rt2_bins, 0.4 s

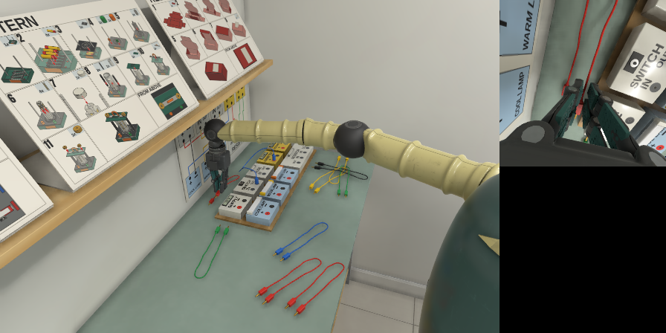R 1011 8 887, -3 5 -100, -85 -53 0, 11. Base. Camera 14 616 1647, 69 -52 -51, -63 -77 -6

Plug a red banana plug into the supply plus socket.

0 118 134 177 66 90 160 254 128 128 128
